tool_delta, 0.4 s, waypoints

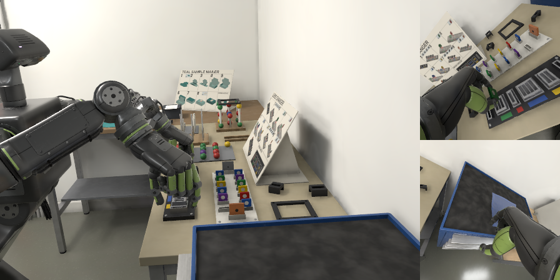R -84 317 654, 1 100 1, 94 0 -33, 36, tips 15 12 124, 15 81 125, 7 44 74, -10 40 66, -21 39 60. L -121 451 1223, 0 100 0, -100 0 -2, 14, tips 15 -26 124, 15 -65 125, 7 -45 63, -10 -42 56, -22 -42 51. Base. Camera 558, -2 29 96, 100 6 0

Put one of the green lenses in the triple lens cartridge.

R500500500500500500501t500500500i500500500m500500499r500500500l500500500 L486511512499500500486t501484495i502516495m500500500r500500500l500500500 B500500500
